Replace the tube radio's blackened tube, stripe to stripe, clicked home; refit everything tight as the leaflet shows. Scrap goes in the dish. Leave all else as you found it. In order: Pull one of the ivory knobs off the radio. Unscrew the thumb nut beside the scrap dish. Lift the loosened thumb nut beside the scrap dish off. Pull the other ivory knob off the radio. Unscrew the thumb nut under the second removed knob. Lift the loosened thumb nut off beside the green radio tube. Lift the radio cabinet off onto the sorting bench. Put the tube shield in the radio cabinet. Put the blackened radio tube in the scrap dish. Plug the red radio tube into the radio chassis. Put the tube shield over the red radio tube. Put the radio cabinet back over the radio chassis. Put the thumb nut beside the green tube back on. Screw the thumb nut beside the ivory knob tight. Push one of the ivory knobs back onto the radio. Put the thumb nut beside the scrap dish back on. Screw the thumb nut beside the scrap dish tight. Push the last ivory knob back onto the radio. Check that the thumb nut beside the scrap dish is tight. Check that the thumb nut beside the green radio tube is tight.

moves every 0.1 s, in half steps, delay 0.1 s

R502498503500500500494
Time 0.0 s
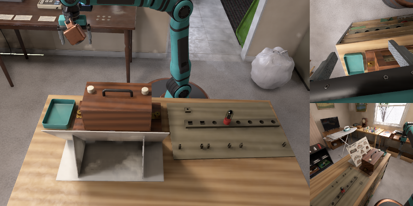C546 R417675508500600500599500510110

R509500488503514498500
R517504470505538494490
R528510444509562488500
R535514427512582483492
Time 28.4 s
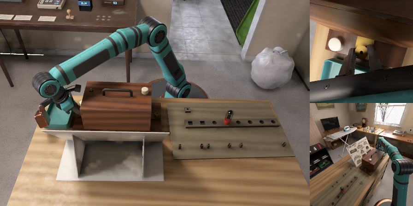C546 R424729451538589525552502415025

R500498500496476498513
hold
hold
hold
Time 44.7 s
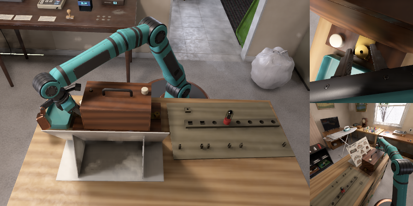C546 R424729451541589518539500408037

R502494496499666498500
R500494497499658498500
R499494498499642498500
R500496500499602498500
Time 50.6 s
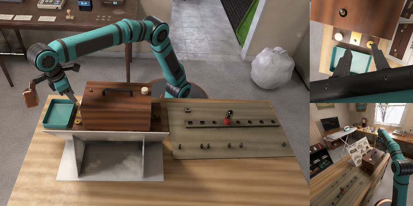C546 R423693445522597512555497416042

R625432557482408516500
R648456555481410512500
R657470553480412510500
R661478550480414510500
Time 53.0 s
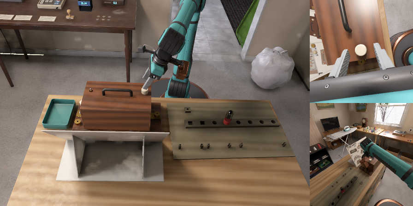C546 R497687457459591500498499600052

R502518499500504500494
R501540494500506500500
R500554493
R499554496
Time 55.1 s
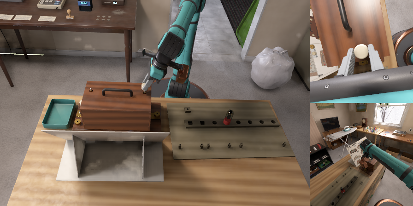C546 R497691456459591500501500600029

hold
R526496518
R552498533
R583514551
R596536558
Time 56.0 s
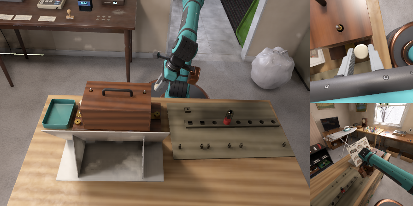C546 R512702465459591500501500600029

R504644505
R501626504
R501598504
R501568504499500498515
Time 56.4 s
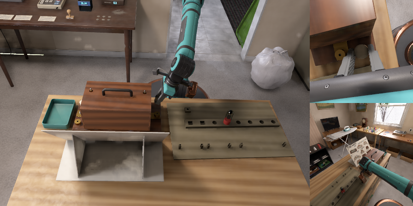C546 R513724466459591501501500600029

R501540502
R501518502
hold
hold
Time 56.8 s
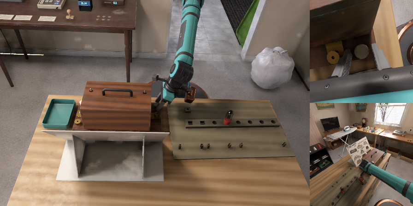C546 R513731466460591500501500600044

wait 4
R498498501
hold
hold
R500476500
R500456500500504500500
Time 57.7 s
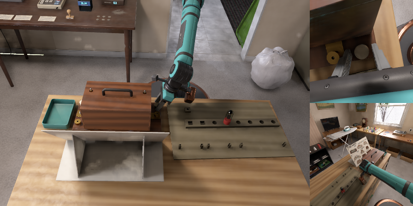C546 R513731466460592500501500600044

R500446490501520502500
R499452478502538503500
R499468461502562506500
R499482448502578506503
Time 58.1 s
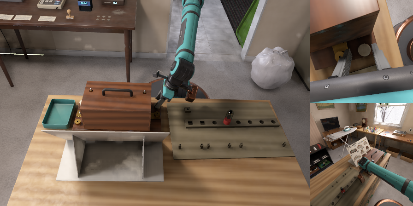C546 R513724463459591507516500599044

R500490443502590506500
R501496442502592506494
R500510450502580506500
R500524463504560505497
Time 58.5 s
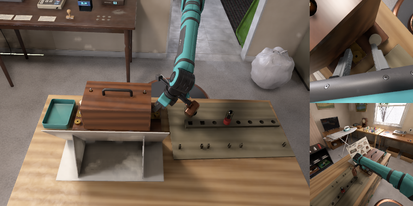C546 R513723454464590526558500581041

R502538479502538503500
R501542492
R502534499
hold
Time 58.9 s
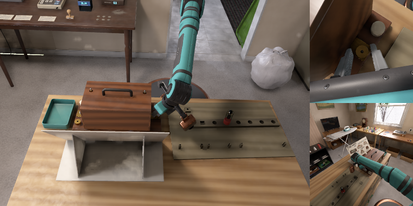C546 R513729451468589533571500570038

hold
hold
hold
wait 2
R501498502499498498481
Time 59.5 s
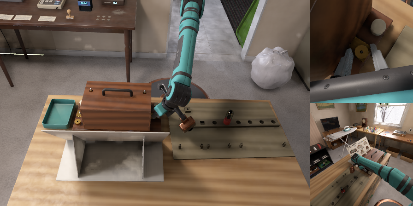C546 R513730451468589533571500570038

hold
hold
R500498500498500501500
R500498500498494501500
R500498500500458500500
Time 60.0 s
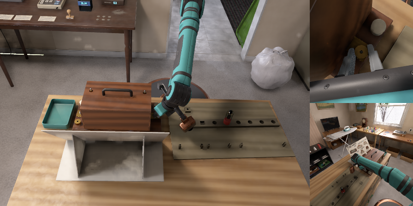C546 R513730451468589532571500571027

R499498498500416500490
R499498498500374500500
R499498498500352500500
R500498497500346500500
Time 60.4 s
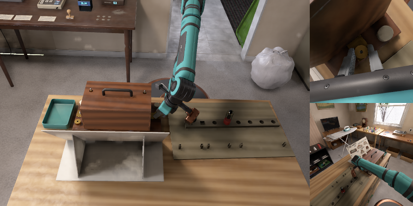C546 R512730451457589512526500597027

R502498499500352500500
R502498499500362500500
R502498499500374500500
R502498499500400503500
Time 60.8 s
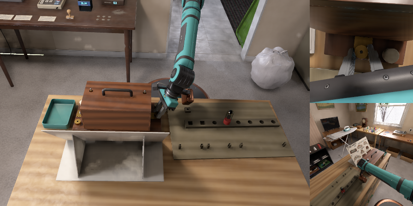C546 R512730450461590479453501588027

R501498502500436503500
R500498503500488503514
R500498503501540502510
R500498503500582500500
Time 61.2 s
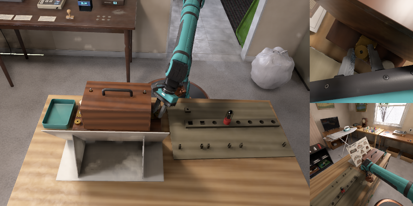C546 R513730450466589471436500577037

R500496503500610500500
R499496506498628501500
R499496506500642503500
R499498506501654502500
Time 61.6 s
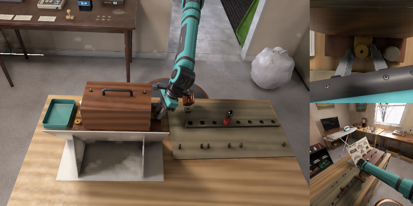C546 R513730451456590496492501600037

R499498506501654502500
R501498504501646502500
R501498504501610502500
R502496503501564502482
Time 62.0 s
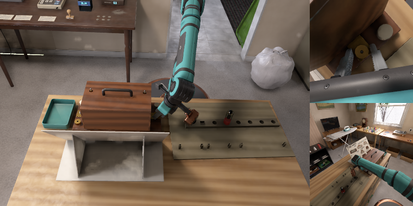C546 R512730451463590525557500582037

R501498504501496502500
R498496501500436500500
R497496500500386500500
R499496498500356500500
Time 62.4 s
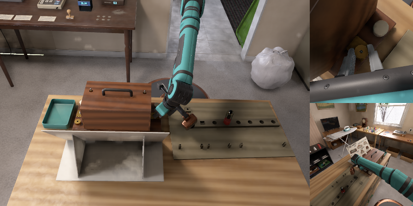C546 R513730451463589526558500582027

R499496498501344502500
R500496497501346502500
R502496499501356502500
R502496499500368503500
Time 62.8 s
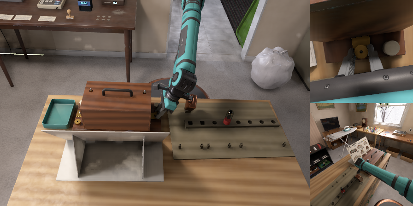C546 R513730450458590488475501597027

R500496500500384503500
R501496502500418503500
R500496503500460503515
R500496503500516503510
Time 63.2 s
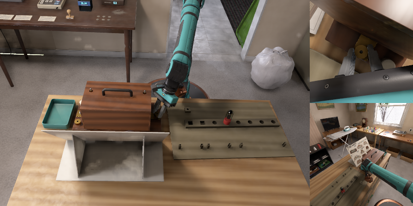C546 R513730450468590470433501574029

R498496504500562503500
R498498504501598502500
R498498504501620502500
R498498504501634502500
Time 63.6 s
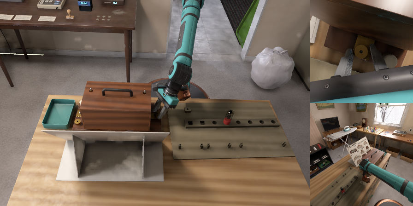C546 R513730451459590484464500593037

R499496506500648503500
R501496504500656503500
R502498506500652503500
R502498503501634502500
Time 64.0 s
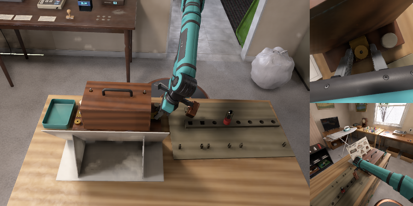C546 R512730451459590517540500592037

R501498504501592502500
R502496503501538502482
R501498504500472500500
R501496502500414500500
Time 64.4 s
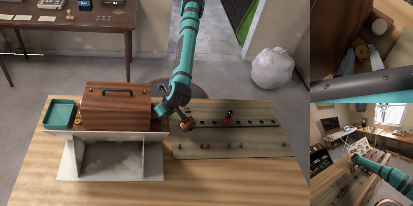C546 R513730451467589530568500574027

R499496498500372500500
R499496498500348500500
R502496499501344502500
R502496499501348502490
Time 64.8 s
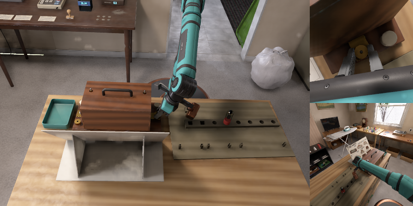C546 R512730451456590501505501600027

R503496500501360502500
R503496500501372502500
R501494502500402503500
R501494502500438503514
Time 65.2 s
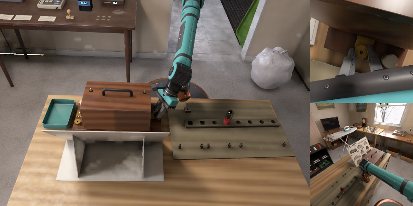C546 R512730450465590473440501580025

R501494504500470503513
hold
hold
hold
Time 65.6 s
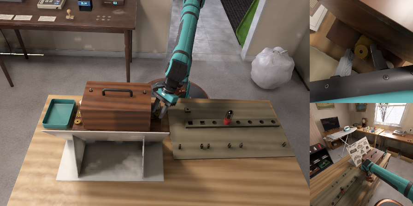C546 R513730450468589469430500572038

hold
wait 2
R500498500500534500503
R500498500500568500500
R500498500500602500497
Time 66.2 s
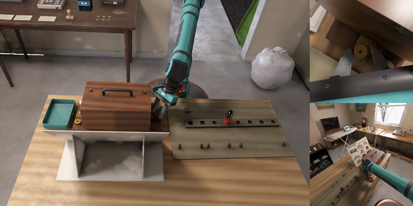C546 R513730450465589473439500580041

R498496501500622500500
R498496504501638502500
R499496506500650503500
R501498504500656503500
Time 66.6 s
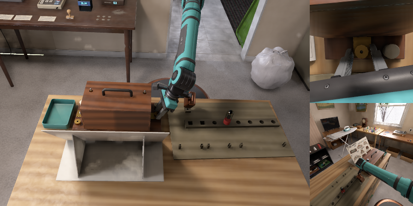C546 R512730450456590501502500600037

R502498506501652502500
R502498506501630502500
R502496503501588502500
R502496503501532502482
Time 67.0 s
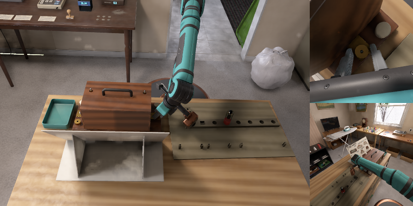C546 R513730451467589530567500574037

R500496503501464502500
R498496501500408500500
R499496498500368500500
R499496498500348500492
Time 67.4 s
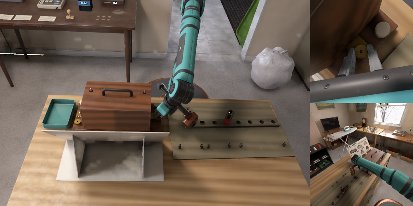C546 R513730451459589519542500591026

R500498497500346500500
R500498497501352502500
R502498499501362502500
R502498499501372502500
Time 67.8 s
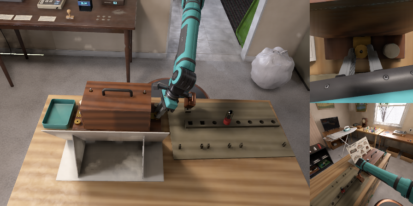C546 R513730450458590484466501594025

R502496499500400503500
R500496500500438503515
R498498501500492503512
R498498501501542502500
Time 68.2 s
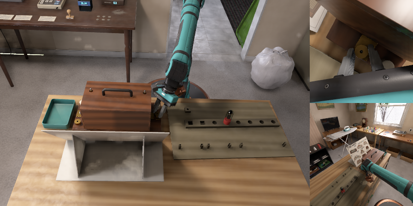C546 R513730450468589468431500572039

R498498504500584500500
R498496504500612500500
R499496506500628500500
R499496506501642502500
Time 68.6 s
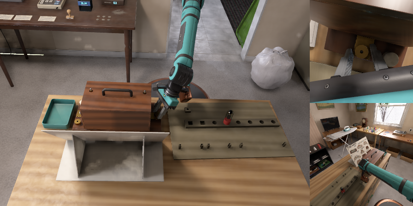C546 R513730450458590487472500596037

R499498506501654502500
R502498506501654502500
R502498506501648502500
R502498506501614502500
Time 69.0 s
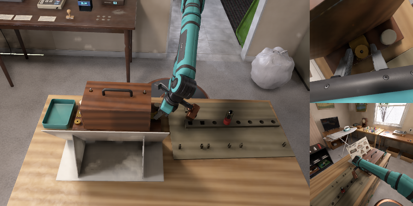C546 R513730451461590521548500588037

R502498503501570502482
R501498502501504502500
R501496502501440502500
R499496498500388500500
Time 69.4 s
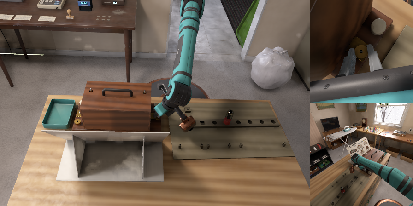C546 R513730451466589529564500576026

R499496498500356500500
R500496497500346500492
R500496497501346502500
R502496499501356502500
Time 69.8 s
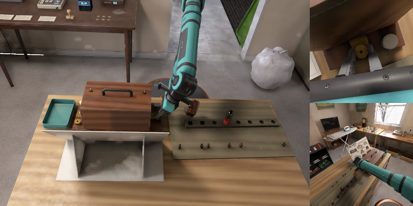C546 R513730451456590502505500600025

R502496499501366502500
R502496499500382503500
R500496500500414503500
R500496500500456503515
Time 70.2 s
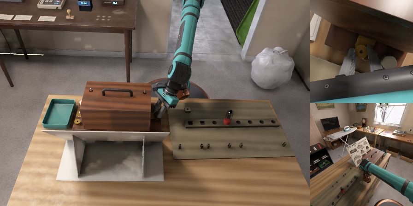C546 R513730450466590471436500577025

R498498501500512503512
R500498503500560500500
R500498503500596500500
R499496506500618500500
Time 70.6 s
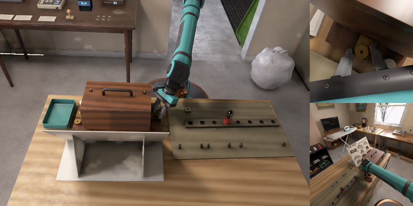C546 R513730450462590477449500586037

R499498506501634502500
R499496506500648503500
R501498504500656503500
R501498504501652502500
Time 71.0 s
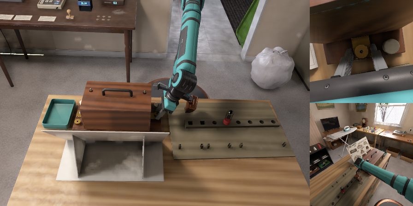C546 R513730450456590508518500598037

R501498504501636502500
R501496504501596502500
R501496504501546502482
R501496504501478502500
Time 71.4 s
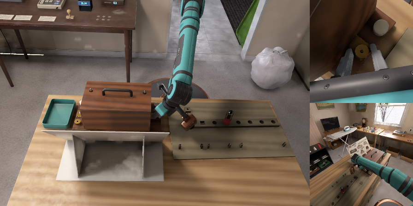C546 R513730451468589531570500572028

R500496503500420500500
R499498498500374500500
R499498498500350500500
R500498497501344502492
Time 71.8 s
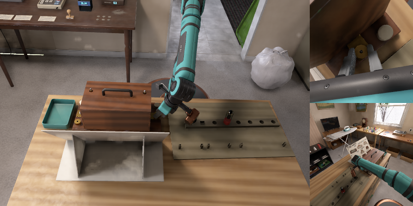C546 R513730451457590512528501596026

R502498499501348502500
R502498499501358502500
R502498499501370502500
R502498499500398503500
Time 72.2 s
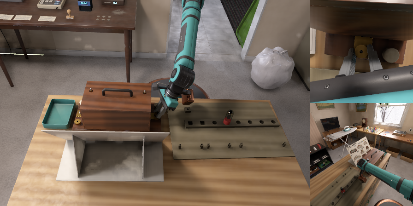C546 R513730450461590479453501588025

R500498500500436503515
R501498502500468503513
hold
hold
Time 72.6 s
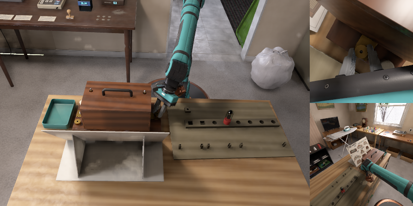C546 R513730450468589469431501572025

hold
hold
R500496503
hold
hold
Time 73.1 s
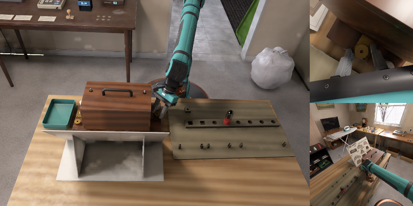C546 R513730450467589468430500572038

R498496501500534500503
R500496503500568500500
R498498501500604500496
R500498503500622500500
R500498503500636500500
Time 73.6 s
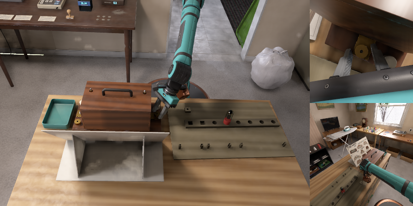C546 R513730450460589481458500591038

R499496506500650500500
R501496504501656502500
R501496504501652502500
R501498504501630502500
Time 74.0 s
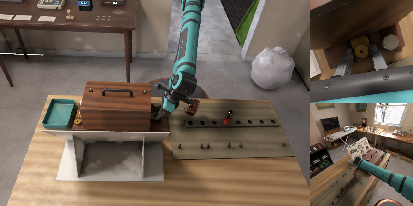C546 R513730450457590510522500597038

R501496504501588502500
R501496504501532502482
R501496504501464502500
R501498502500408500500
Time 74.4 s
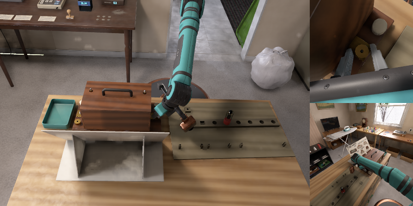C546 R513730451468589531570500571029

R499498498500368500500
R500498497500348500500
R500498497500346500492
R502498499501350502500
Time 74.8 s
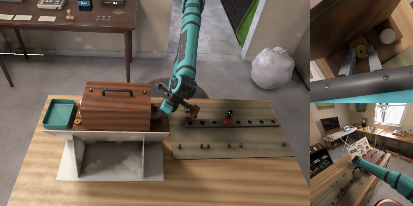C546 R513730450456590505513500599026

R502498499501362502500
R502498499500372503500
R502498499500400503500
R500498500500436503515
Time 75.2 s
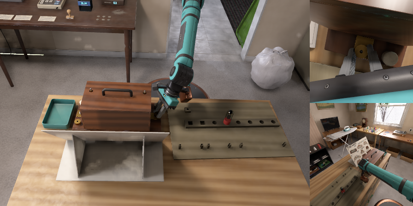C546 R513730450463590475444501583025

R500498500500490503512
R500498503501542502500
R500496503500584500500
R498496504500612500500
